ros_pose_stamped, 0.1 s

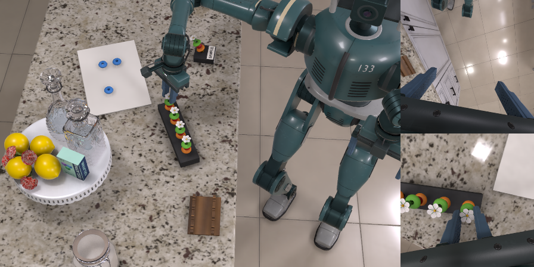R 380 -424 98, 14 -4 -99, -29 -96 0, 23. L 433 207 353, 0 0 -100, 0 100 0, 110. Base. Camera 1266 259 1526, -48 -31 -83, -55 84 0
right_pose: {position: {x: 0.3805, y: -0.4243, z: 0.0985}, orientation: {x: 0.987, y: -0.144, z: 0.072, w: 0.010}}
right_gripper: {position: 0.0235}
left_pose: {position: {x: 0.4334, y: 0.2074, z: 0.3530}, orientation: {x: 0.000, y: 1.000, z: -0.001, w: 0.000}}
left_gripper: {position: 0.1100}
base: {forward: 0.0000, left: 0.0000, turn_left: 0.000}

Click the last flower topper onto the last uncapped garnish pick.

right_pose: {position: {x: 0.3806, y: -0.4243, z: 0.1045}, orientation: {x: 0.987, y: -0.144, z: 0.069, w: 0.011}}
right_gripper: {position: 0.0129}
left_pose: {position: {x: 0.4340, y: 0.2067, z: 0.3533}, orientation: {x: 0.000, y: 1.000, z: 0.000, w: 0.000}}
base: {forward: 0.0001, left: 0.0000, turn_left: 0.000}
